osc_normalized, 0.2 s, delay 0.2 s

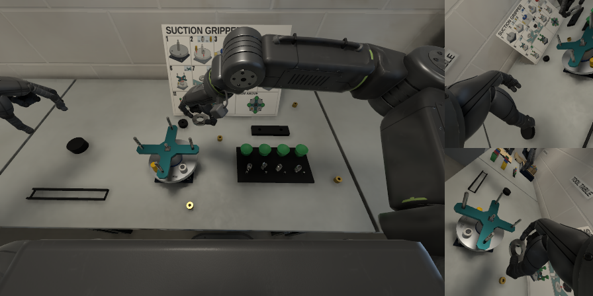R 414 60 172, 1 0 -100, 42 91 0, 23, tips 14 15 91, 14 63 92, 5 38 53, -8 36 47, -18 35 43. L 380 399 222, 0 0 -100, -91 42 0, 64, tips 12 -1 105, 20 -78 105, 5 -78 105, -9 -34 56, -18 -33 50. Base. Head 0 57. Camera 124 -1 493, 54 0 -84, 0 -100 0

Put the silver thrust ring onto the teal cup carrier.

[0.002, -0.002, -0.001, 0.000, 0.000, 0.000, 0.81, -0.009, 0.000, 0.000, 0.000, 0.000, 0.000, 0.000, 0.000, -0.006, 0.000, 0.000, 0.000, 0.000, 0.000, 0.000, 0.002, -0.002, 0.000, 0.000, 0.000, 0.000, -0.60, 0.000, 0.000, 0.000, 0.000, 0.000, 0.000, 0.000, 0.000, 0.000, 0.000, 0.000, 0.000, 0.000, 0.000, 0.000, -0.124, 0.212, 0.000, 0.000, 0.000]
